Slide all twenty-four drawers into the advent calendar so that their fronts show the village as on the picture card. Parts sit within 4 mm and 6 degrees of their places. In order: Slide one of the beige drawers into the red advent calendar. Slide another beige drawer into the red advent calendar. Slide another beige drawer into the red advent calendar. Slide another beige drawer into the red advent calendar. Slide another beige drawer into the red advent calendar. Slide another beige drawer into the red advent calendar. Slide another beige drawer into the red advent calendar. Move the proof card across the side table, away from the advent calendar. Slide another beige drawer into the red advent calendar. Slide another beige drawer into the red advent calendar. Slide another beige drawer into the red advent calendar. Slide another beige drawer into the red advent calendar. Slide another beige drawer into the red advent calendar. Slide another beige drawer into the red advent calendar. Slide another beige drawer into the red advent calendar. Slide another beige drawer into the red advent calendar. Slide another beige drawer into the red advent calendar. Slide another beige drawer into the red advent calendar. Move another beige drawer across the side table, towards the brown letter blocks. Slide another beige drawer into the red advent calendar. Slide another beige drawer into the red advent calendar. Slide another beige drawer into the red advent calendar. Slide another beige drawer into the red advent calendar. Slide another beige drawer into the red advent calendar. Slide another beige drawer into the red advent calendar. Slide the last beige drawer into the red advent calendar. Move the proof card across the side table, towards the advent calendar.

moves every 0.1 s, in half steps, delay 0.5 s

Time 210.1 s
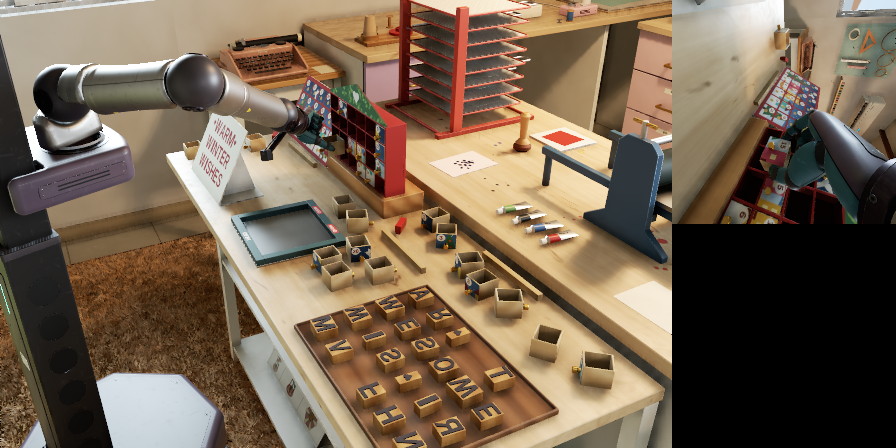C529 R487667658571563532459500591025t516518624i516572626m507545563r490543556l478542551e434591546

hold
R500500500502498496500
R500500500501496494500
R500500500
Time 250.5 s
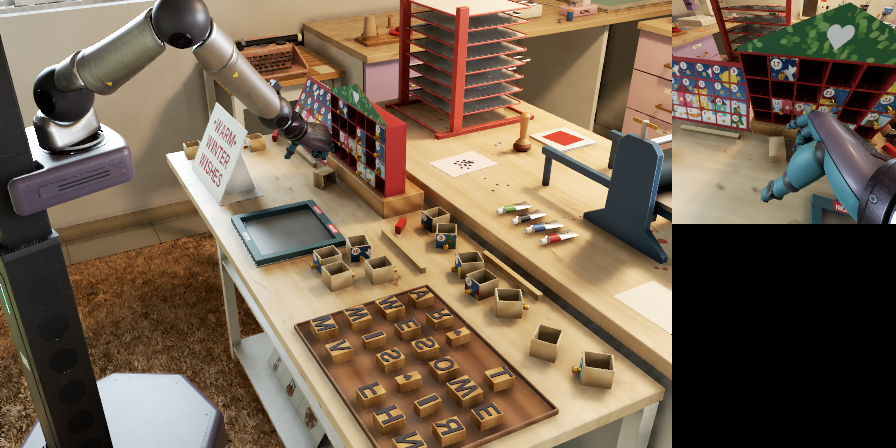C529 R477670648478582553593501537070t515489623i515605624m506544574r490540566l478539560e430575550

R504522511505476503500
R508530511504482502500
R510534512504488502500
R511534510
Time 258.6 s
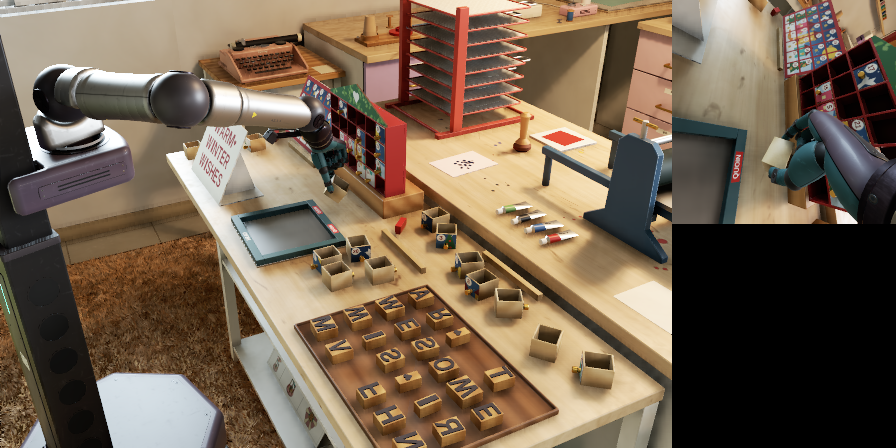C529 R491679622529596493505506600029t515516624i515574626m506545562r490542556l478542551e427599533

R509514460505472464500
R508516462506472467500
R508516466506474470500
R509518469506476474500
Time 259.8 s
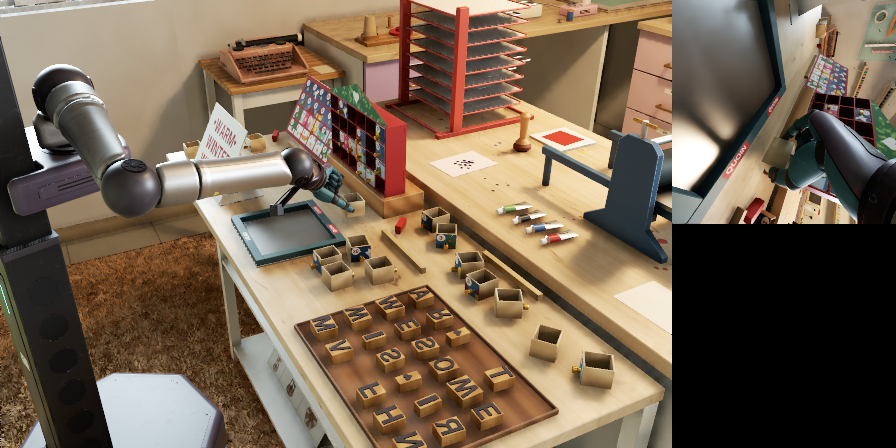C529 R498685605572566522464509593029t515516624i515574626m506545562r490542556l478542551e405635516

hold
hold
R499504502
R500508500
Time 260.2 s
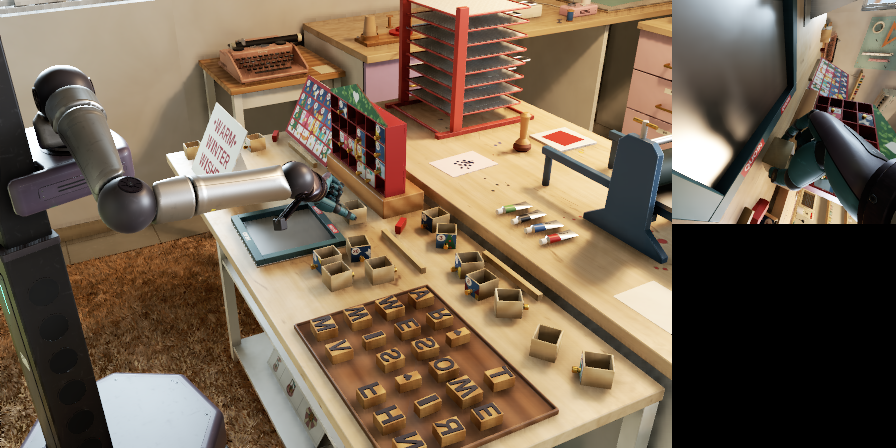C529 R498689604573564524462509592029t516516625i515574626m506545562r490542556l478542551e403639516

R500510500
R498510499t500508499i500492498
Rt500503500i500497500
R498504499t500499500i500501500
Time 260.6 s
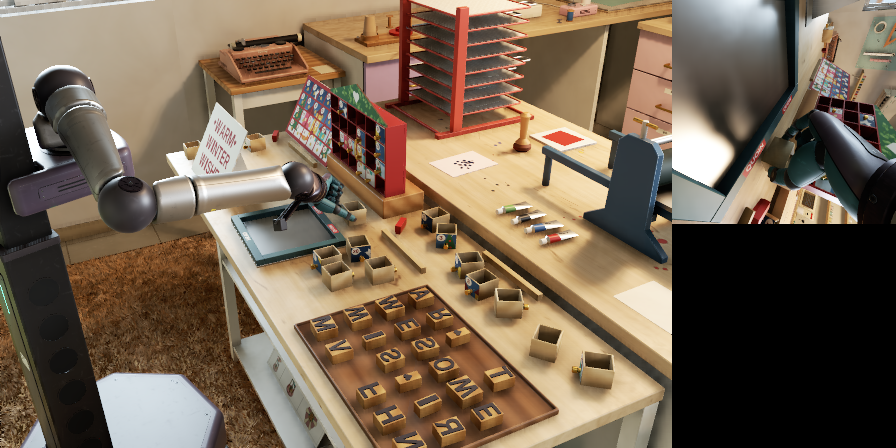C529 R498689604573564523462510592029t516516625i515575626m506545562r490543556l478542551e404639516

Rt500497500i501503500
Rt500495500i500505500
Rt499492500i500510500m500499505r500498504l501498502
Rt499496500i500507500m500499506r500499504l500499503
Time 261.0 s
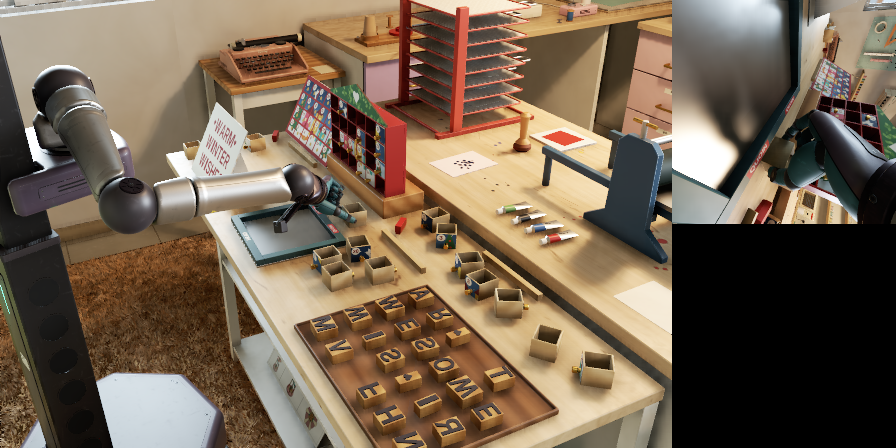C529 R498691604573564523462510592029t516516625i515575625m506545562r490543556l478542551e403639517

Ri500503500m500501507r500498507l501498506
Rm500500506l500499503
Rm500500505r500500504
Rt500501500m500499504r500500502l500500502
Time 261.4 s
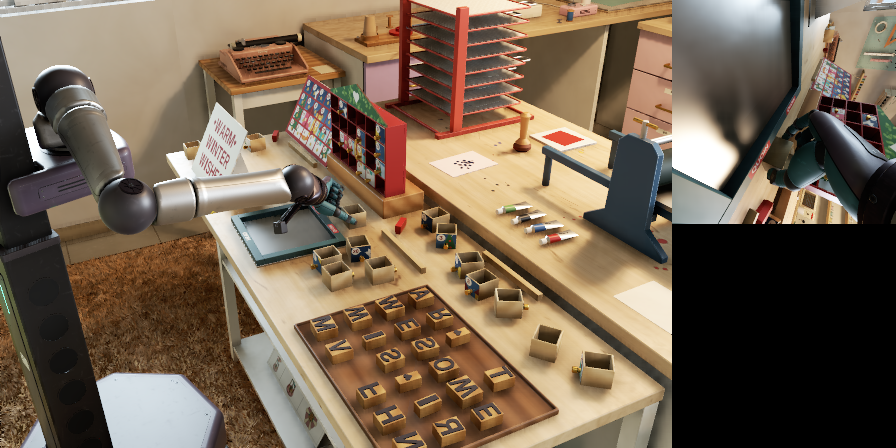C529 R498691604573564523462510592037t516511625i515581626m506545563r490542556l478542551e403639517

Rr500500502
Rr500500502
Rr500500502l500500502
hold
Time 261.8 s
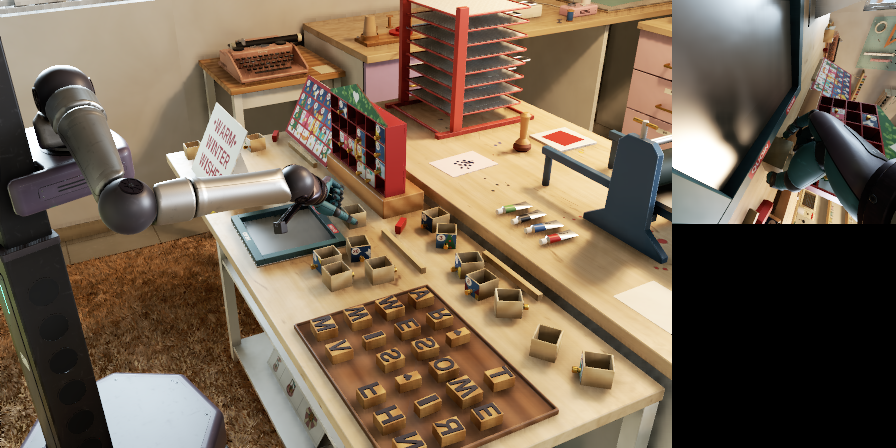C529 R498691604573564523462510592040t515509625i515584626m506544572r490540563l478540556e403639517

R496496500t500499500i500501500
R488486496
R483476494500504500500
R478470491502508501500
R478468491502514501500t500502500i500499500
R482472495502518501500t500507500i500494500m500500498r500500498l501500499
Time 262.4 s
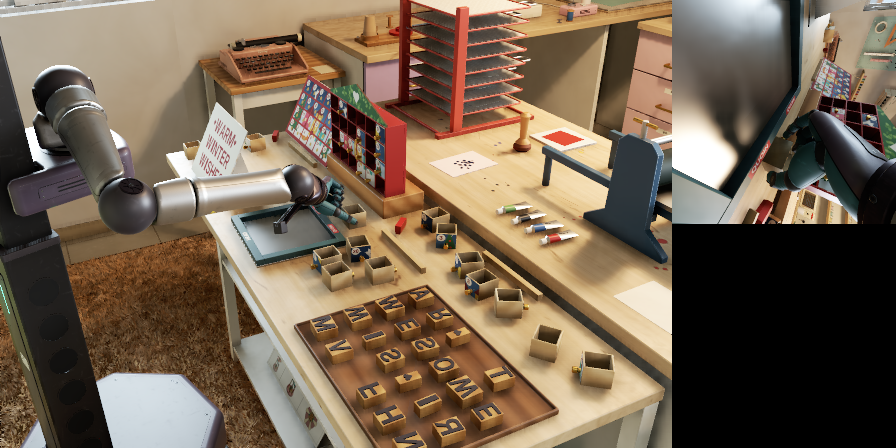C529 R498691604573564523462510592039t515510625i515584626m506544574r490541566l478540559e403639516

R487476500500522500500t500501500i500500499m500500501r500499500l501499500e500428482
R493482505500524500500t500506500i500495500m500500499r500500499l500500499
R495486509502526501500t500496500i500503500m500500501r500500501l500500501
R498490508502528501500t500497500l500500501e535386506
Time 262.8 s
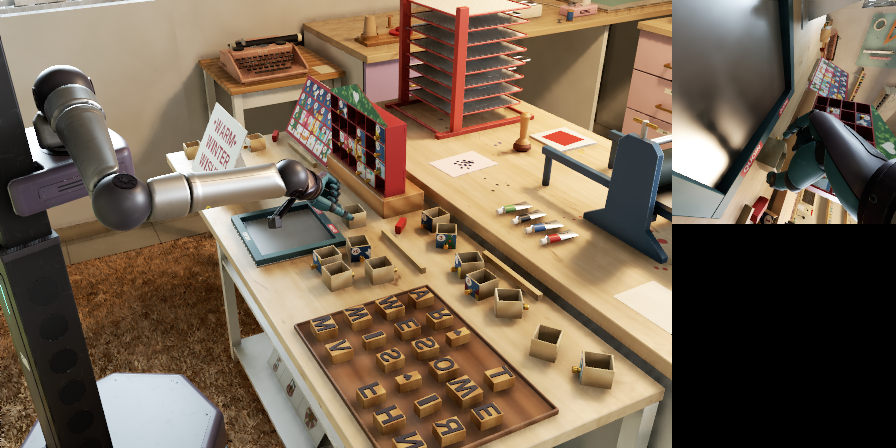C529 R495686603574564521466509593040t515509625i515585626m506544574r490541566l478540559e401635513

R497492510502526501500i500503500m500500501e528412507
R497492510502526501500e506480501
R499492511504528500500
R503488508503530499500e475588496
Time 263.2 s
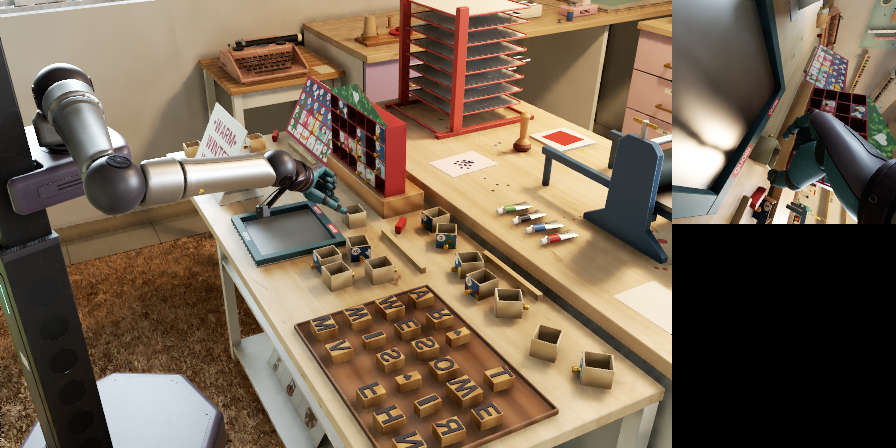C529 R494682602576564510479509597033t515514625i515581626m506544573r490540565l479539559e403623511

R505488507503532499500
R504508506502532501500
R506512505503532499500t500501500e487594525
R507498508503534499500
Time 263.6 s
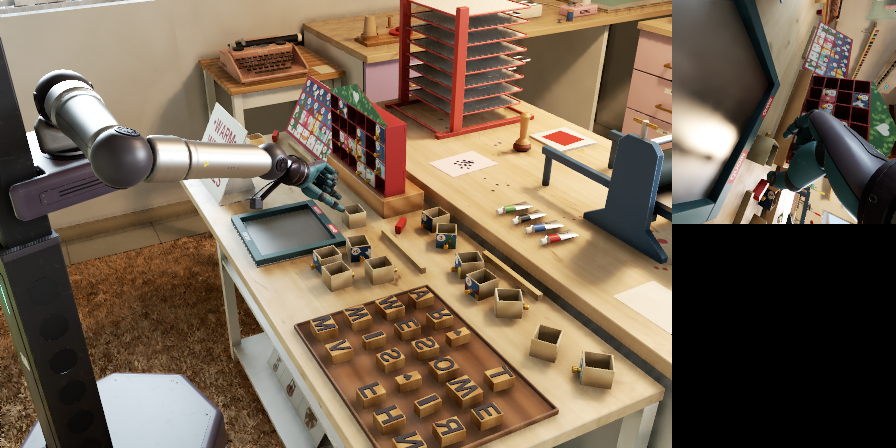C529 R494681604576565500494508599039t515510625i515584626m506544574r490540566l479539560e405619512

R503516508501538503500t500503500i500498500
R504516511502540501500t500507499i501493499m500500498r500500498l500500498e519554539
R505518512502542501500t500502500i500498500m499500500r500500499l500500499e531534540
R508514515503544499500t500498500i500502500m500500501r499500500l500500501e544512542
